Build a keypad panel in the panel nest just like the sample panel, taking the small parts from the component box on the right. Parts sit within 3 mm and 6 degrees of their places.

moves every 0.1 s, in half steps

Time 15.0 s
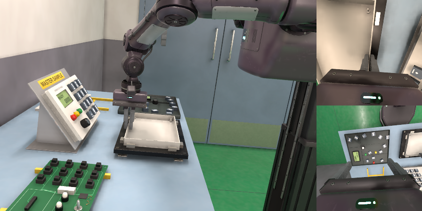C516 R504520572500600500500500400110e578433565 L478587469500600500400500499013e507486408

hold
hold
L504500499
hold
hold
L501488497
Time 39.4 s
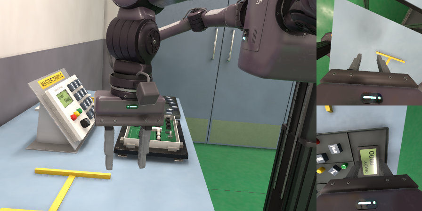C516 R483588603500600500499500600057e544486574 L487561356500600500404500473046e552472327

R504430486500504500500
R506430473500508500500
R506442454500514500500
R506460433500520500500
R506480414500526500500
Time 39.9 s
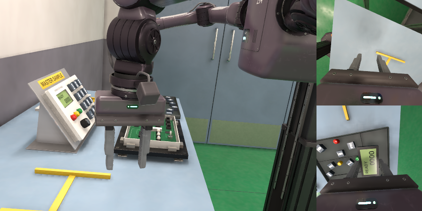C516 R483573593500600501509499600057e553481578 L488561356500600500404500473046e552471327

R506492400500530500500e507496502
R508496393499532498500e498492501
R508498393498532501500
R508500394498532501500
R508498394498532501500
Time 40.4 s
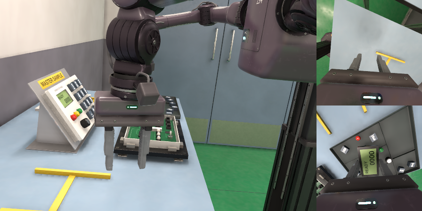C516 R484572565500600501538500592057e554480578 L487561356500600500404500473046e552471327

R508498393500532500500
R508498393500532500500
R508500393497532499500
R508500394497532499500
R508498394500532500500e448498468
